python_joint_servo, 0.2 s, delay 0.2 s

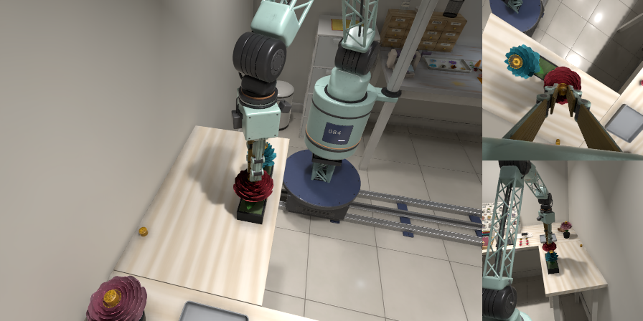R joints 24 31 100 0 49 -138, 724 -302 197, 1 0 -100, 91 41 1, 25. Torso joints 22. Base. Camera 1278 -208 788, -69 -17 -70, -23 97 0
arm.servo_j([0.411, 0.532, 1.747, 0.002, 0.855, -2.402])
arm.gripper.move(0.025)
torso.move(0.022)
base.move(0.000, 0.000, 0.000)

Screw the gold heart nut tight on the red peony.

arm.servo_j([0.410, 0.535, 1.742, -0.005, 0.864, -1.740])
arm.gripper.move(0.020)
